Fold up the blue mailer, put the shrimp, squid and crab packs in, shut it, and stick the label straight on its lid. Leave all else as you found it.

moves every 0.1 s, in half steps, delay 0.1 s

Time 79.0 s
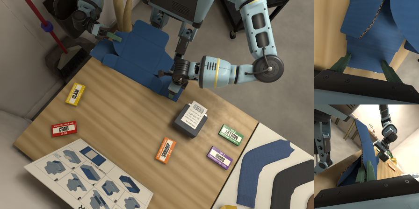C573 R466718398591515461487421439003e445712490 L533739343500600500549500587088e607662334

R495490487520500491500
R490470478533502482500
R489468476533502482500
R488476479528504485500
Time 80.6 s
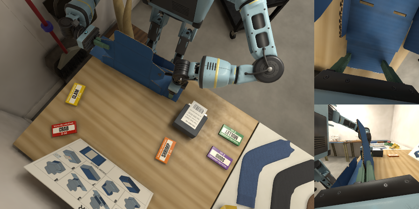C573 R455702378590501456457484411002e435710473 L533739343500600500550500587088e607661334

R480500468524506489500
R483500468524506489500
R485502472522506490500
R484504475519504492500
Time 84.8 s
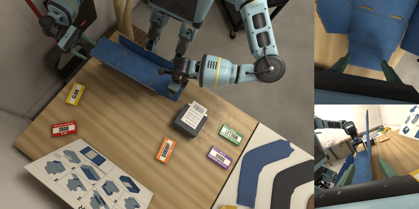C573 R434708375585521452449512415070e421702470 L530736345499600500549500587088e603661332

R498536505506498519500 L441500537
R500538509505498522500 L442502536
R503540510505500522500 L444502535
R504542511506500519500 L442502536
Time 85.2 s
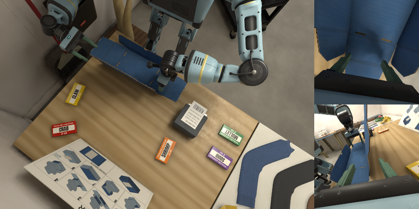C573 R434716377581536454449508415070e420701472 L518736353500600500549500587088e589665331

R506542511506498519500 L442502536500502500500e432510501
R506544511506498519500 L442500536
R506544511506498519500 L444500535
R506542511507498521500 L445500537
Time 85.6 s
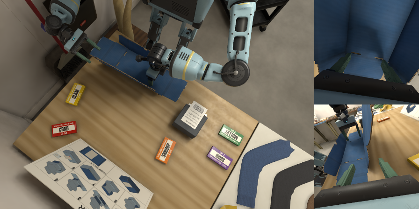C573 R435724379576548457449504414070e420701474 L507736360500600500550500587088e578667332

R508538510507498521500 L448500533
R507534508506498519500 L466506521
R506530506505500518500 L489514508
R512518500502500512500 L501516502
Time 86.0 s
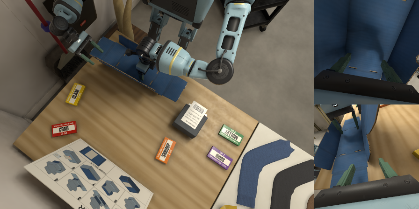C573 R436732381569561460450501414070e419700476 L496736366500600500550500587088e567670334

R517506493 L500516500
R521500488 L500516500
R521500488 L500516500
R521502488 L500514500
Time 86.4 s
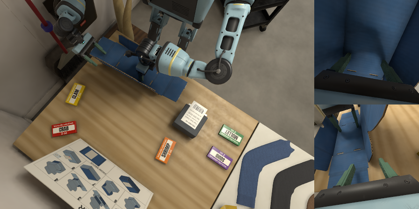C573 R439735380565565461450499414070e420701476 L496739366500600500550500587088e566671335

R519502489
R518500499
R517498514
R517500523
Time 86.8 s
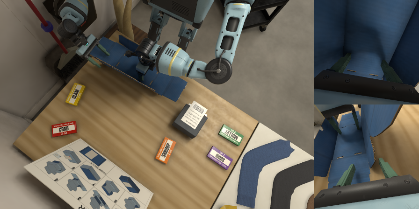C573 R444735379565565461450499414070e422702476 L496739366500600500550500587088e566671335

R519500526
R521500525
R523500522
R526502518
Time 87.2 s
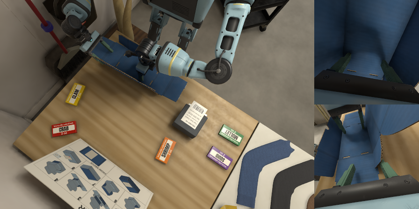C573 R449735384565565461449499414070e423702482 L496739366500600500550500587088e566671335

R529502516
R531500510
R532500505
R534500500
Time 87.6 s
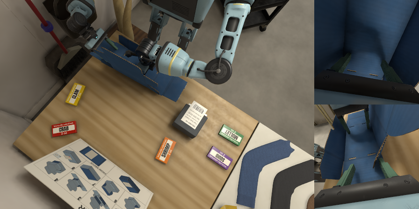C573 R455735387565565460449499414070e425703485 L496739366500600500550500587088e566671335

R533500493
R531498490
R529500486
R528500485
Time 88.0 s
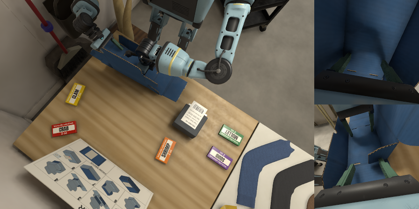C573 R462735386565565461449499414070e427705484 L496739366500600500550500587088e566671335

R525500484
R522500486
R520502487
R518502488
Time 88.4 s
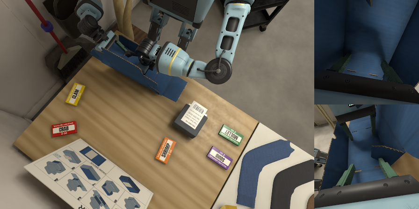C573 R466735383565565461449499414070e429706481 L496739366500600500550500587088e566671335

R515500490
R508500493
R505500497
hold
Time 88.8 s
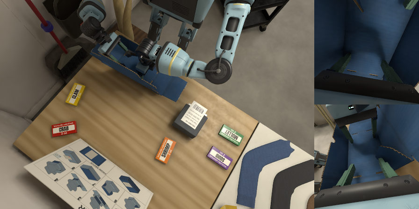C573 R470735381565565461449499414070e430707479 L496739366500600500550500587088e566671335

hold
R499502498
hold
hold
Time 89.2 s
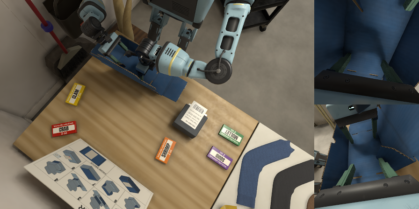C573 R470735381565565461449499414070e430707479 L496739366500600500550500587088e566671335

R485500506
R472500515
R458500523
R450500525
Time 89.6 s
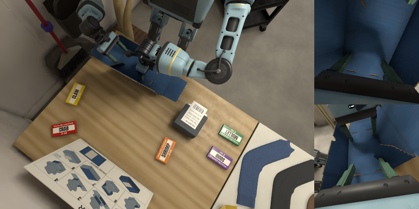C573 R467735383565565461449499414070e429706481 L496739366500600500550500587088e566671335

R445502528
R443502533
R445500541
R453500548
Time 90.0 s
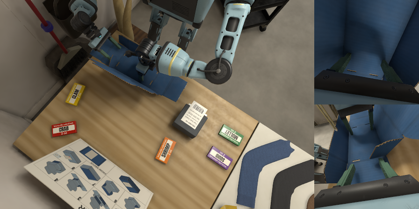C573 R456735389565565461450499414070e424702488 L496739366500600500550500587088e566671335

R469500551
R485500552
R502500549e507482546
R518502545
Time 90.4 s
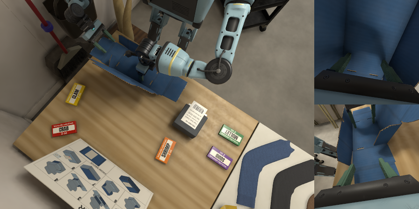C573 R449734400565565461449499414070e421696498 L496739366500600500550500587088e566671335

R529502532
R534502516
R535502497
R533502486
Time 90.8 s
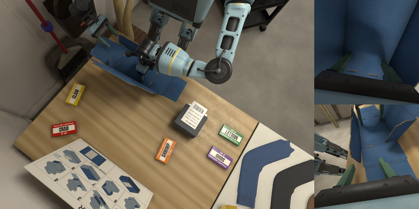C573 R454734408565565461449498414070e424694505 L496739366500600500550500587088e566671335

R518500479
R503500476
R492500473
R488500470
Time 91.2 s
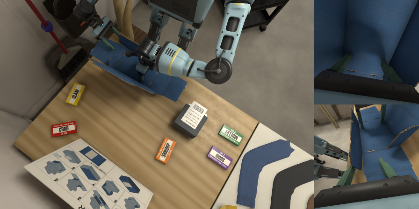C573 R458735404565565461450499414070e425697502 L496739366500600500550500587088e566671335

R490500469
R493502467
R499504464
R499502464
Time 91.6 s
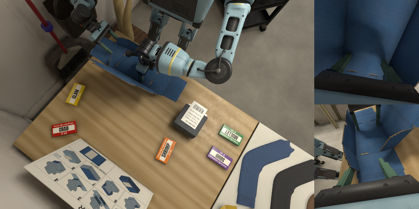C573 R456735397566565461450499413070e424700494 L496739366500600500550500587088e566671335

R504500466
R510500467
R516502471
R521502475
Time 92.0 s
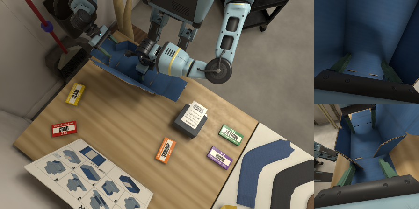C573 R457735390565565461450499413070e425702488 L496739366500600500550500587088e566671335

R524500478
R526500481
R525500484
R527500483
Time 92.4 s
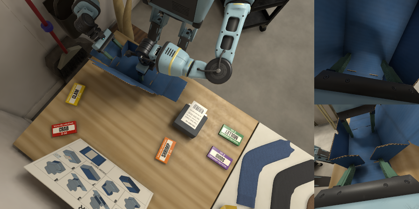C573 R462735386565565461450499414070e426704484 L496739366500600500550500587088e566671335

R527500483500500500500
R525500484
R522500486
R518500488
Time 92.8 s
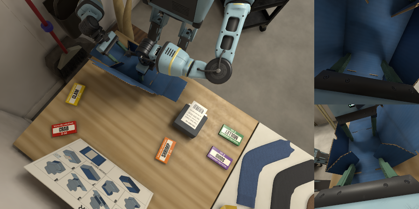C573 R468735383565565461450499414070e429706480 L496739366500600500550500587088e566671335

R516500491
R512502493
hold
hold
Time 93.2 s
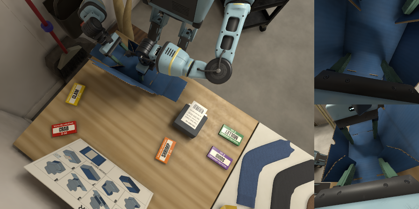C573 R471735381565565461450499414070e430707478 L496739366500600500550500587088e566671335

hold
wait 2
R485502506500500500490
R471504514500500500490e495494516
R461506521502500499490
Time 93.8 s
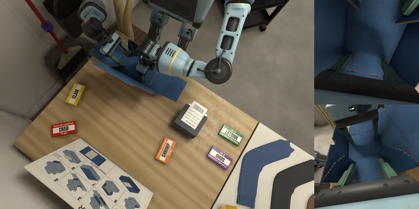C573 R469735382565565461450499414061e429707480 L496739366500600500550500587088e566671335

R458506523502500499490
R456502524
R456496524
R454492525
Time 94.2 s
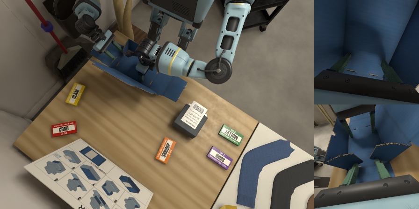C573 R462735386566565461450499414050e427704484 L496739366500600500550500587088e566671335

R454490525502502499500
R458484523511510494500
R462474518520520491500
R464474517524524489500
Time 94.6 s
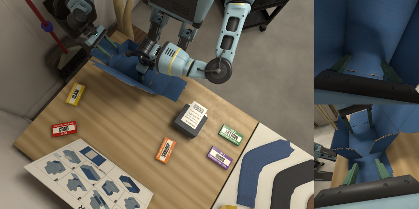C573 R451732392565565461445505417050e421698490 L496739366500600500550500587088e566671335

R465478519526526488500
R463484520525526487500
R463488520525526487500
R463494520526526488500
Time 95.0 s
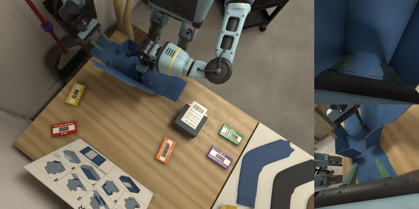C573 R444728396564567461433522429050e419695494 L496739366500600500550500587088e566671335

R463498520526524488500
R463502520525524487500
R465506519525526487500
R467508518525526487500
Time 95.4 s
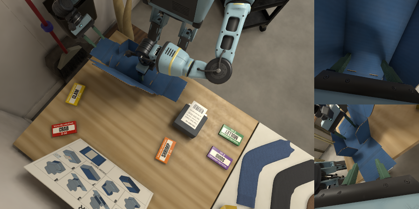C573 R437727401562568462424541449050e416691497 L496739366500600500550500587088e566671335

R466510517526524488500
R467514516526524488500e497496506
R469516515525526487500
R474518514525526487500
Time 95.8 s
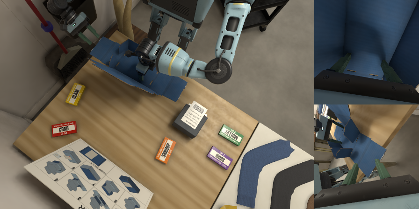C573 R429729404562569463421556473050e415689500 L496739366500600500550500587088e566671335

R473518513526526488500
R477522512526524488500
R479524512526524488500
R483526507526526488500
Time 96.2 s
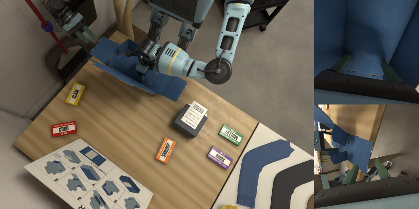C573 R424733408561570464425566500050e415688500 L496739366500600500550500587088e566671335

R487526505526526488500
R491526505525526487500
R495528503523524488500
R498538501515514494500
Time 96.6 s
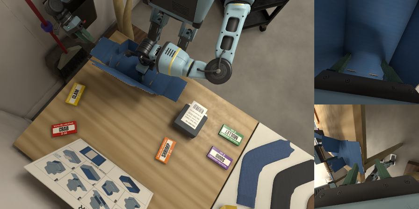C573 R421738409561571466434570527050e415688500 L496739366500600500550500587088e566671335

R499550498
R507552496500500500500
R514546492
R518532488
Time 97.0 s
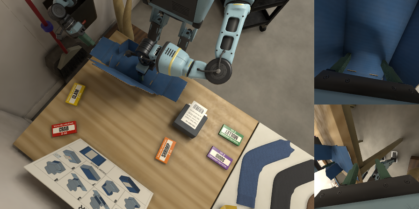C573 R422748409561572466438570536050e417692498 L496739366500600500550500587088e566671335

R522518486
R516508491
hold
hold
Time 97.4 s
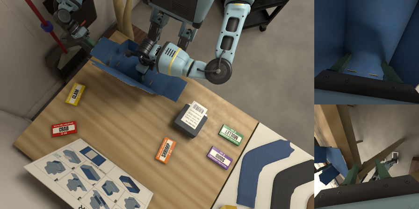C573 R426752407561572466438570535050e419695496 L496739366500600500550500587088e566671335

hold
hold
R501484497
R503468496
R503460496
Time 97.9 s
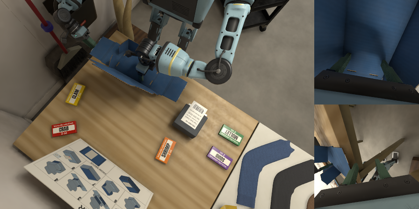C573 R426749407561572466438570536050e418694497 L496739366500600500550500587088e566671335

R504456498
R507452496
R511452494
R515452490
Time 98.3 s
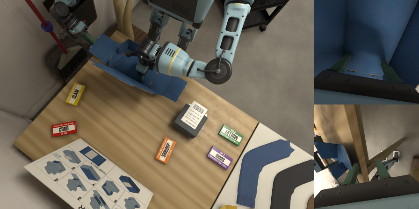C573 R427739406561572466438570536050e416690498 L496739366500600500550500587088e566671335

R520450487
R527450483
R532452480
R538458477
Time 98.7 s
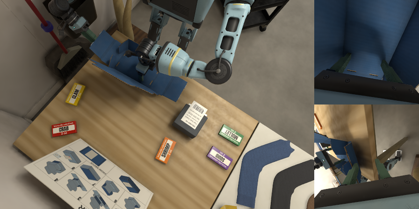C573 R433728403561572466438570536049e414689498 L496739366500600500550500587088e566671335

R543464474
R546472472
R549480469
R552488467
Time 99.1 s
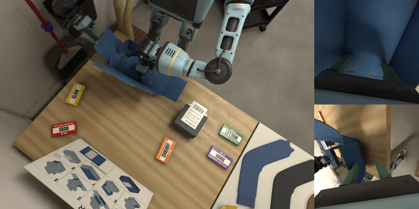C573 R441722398561572466438570536050e413690494 L496739366500600500550500587088e566671335

R552496467
R553500468
R552502469
R548502471
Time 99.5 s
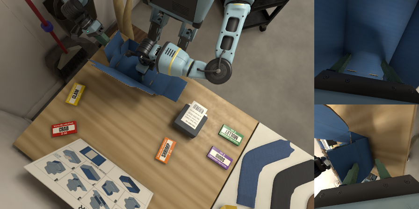C573 R453721391561572466438570536050e415695487 L496739366500600500550500587088e566671335

R543502474e521524468
R538500477
R535498481
R530496484
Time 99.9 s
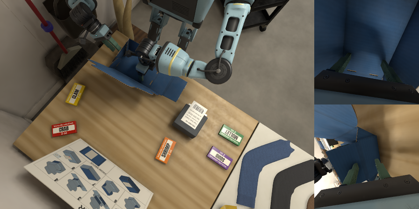C573 R463721386561572466438569536049e420700479 L496739366500600500550500587088e566671335

R523496488
R513498491
hold
hold
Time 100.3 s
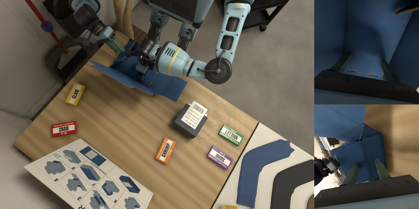C573 R466720384561572466438570536049e421701477 L496739366500600500550500587088e566671335

hold
R497500499503500505485
R496498500506500511500
R496504502509500516500
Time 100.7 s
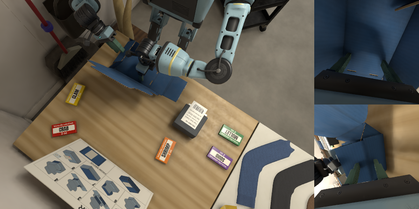C573 R466719384559574467436568536035e421701476 L496739366500600500550500587088e566671335

R498510501512500518500
R498512501513500520500
R498512501514500522500
R496514500514500522500
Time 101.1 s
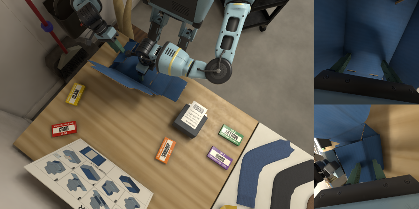C573 R466720384547584474427554542035e419700469 L496739366500600500550500587088e566671335

R496516500514500522500
R496518500515500524500
R496520500516500525500
R496522502516500525500
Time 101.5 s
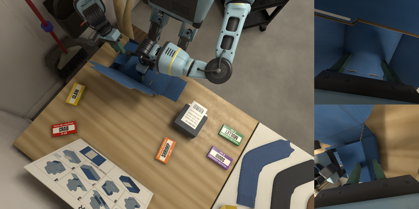C573 R466720384536591480421541545036e419700463 L496739366500600500550500587088e566671335

R496526502516500525500e500492459
R498530501517500527500e491484455
R496532502517500527500e489480456
R496534502513500520500
